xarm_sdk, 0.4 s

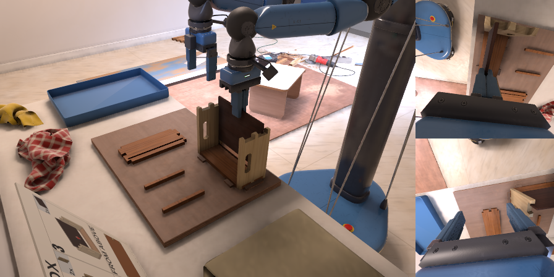R 598 -201 221, 0 0 -100, -1 100 0, 94. L 622 13 186, 0 1 -100, 100 -1 0, 5. Base. Camera 1120 594 617, -47 -68 -56, -82 57 -1
right.set_servo_cartesian([598.0, -201.4, 221.1, -179.9, 0.1, -179.6])
right.set_gripper_position(850)
left.set_servo_cartesian([621.6, 12.7, 186.1, -179.9, -0.7, 89.7])
left.set_gripper_position(49)
base.move(0.0, 0.0, 0.0)

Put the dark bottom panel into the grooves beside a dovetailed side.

right.set_servo_cartesian([597.9, -201.3, 221.3, -179.9, 0.1, -179.6])
left.set_servo_cartesian([621.7, 12.8, 176.3, -179.8, -0.7, 89.7])
left.set_gripper_position(4)
